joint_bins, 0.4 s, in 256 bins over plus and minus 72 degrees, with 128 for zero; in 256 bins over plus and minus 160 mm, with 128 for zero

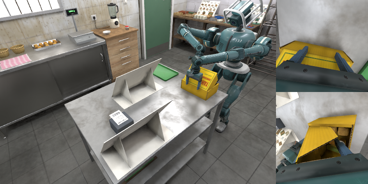R joints 113 29 -113 110 -111 54 -5, 522 -43 947, 56 23 -79, -81 -4 -59, 81. L joints 98 -8 -114 27 -64 86 34, 614 19 907, 0 0 -100, 3 -100 0, 90. Torso joints 317. Base. Camera 1543 588 1634, -46 -65 -60, -79 61 -6

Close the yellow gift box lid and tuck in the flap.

132 127 130 132 129 134 132 200 128 128 128 129 128 128 128 208 128 128 128 128
